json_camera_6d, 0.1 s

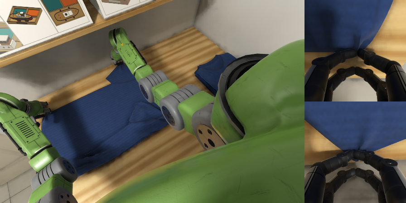R -200 -253 906, -19 14 97, -86 45 -24, 0, tips 18 -6 144, 18 3 142, -18 5 143, -18 -5 143. L -558 52 746, -19 14 97, -86 45 -23, 0, tips 18 9 145, 18 -5 142, -18 -5 143, -18 5 142. Base. Camera 1509, 0 -46 -89
{"right": {"position": [-0.200, -0.253, 0.906], "rotation": [0.471, 0.882, -0.038, -0.861, 0.449, -0.238], "gripper": 0.000, "thumb": [0.018, -0.006, 0.144], "index": [0.018, 0.003, 0.142], "middle": [-0.018, 0.005, 0.143], "ring": [-0.018, -0.005, 0.143]}, "left": {"position": [-0.558, 0.052, 0.746], "rotation": [0.471, 0.881, -0.037, -0.862, 0.451, -0.232], "gripper": 0.000, "thumb": [0.018, 0.009, 0.145], "index": [0.018, -0.005, 0.142], "middle": [-0.018, -0.005, 0.143], "ring": [-0.018, 0.005, 0.142]}, "base": [0.000, 0.000, 0.000]}

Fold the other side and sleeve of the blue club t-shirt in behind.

{"right": {"position": [-0.199, -0.254, 0.899], "rotation": [0.471, 0.882, -0.039, -0.861, 0.449, -0.239], "gripper": 0.000, "thumb": [0.018, 0.016, 0.130], "index": [0.018, -0.025, 0.123], "middle": [-0.018, -0.025, 0.123], "ring": [-0.018, 0.025, 0.123]}, "left": {"position": [-0.559, 0.051, 0.742], "rotation": [0.470, 0.882, -0.036, -0.862, 0.450, -0.232], "gripper": 0.000, "thumb": [0.018, -0.016, 0.130], "index": [0.018, 0.024, 0.123], "middle": [-0.018, 0.025, 0.123], "ring": [-0.018, -0.025, 0.122]}, "base": [0.000, 0.000, 0.000]}
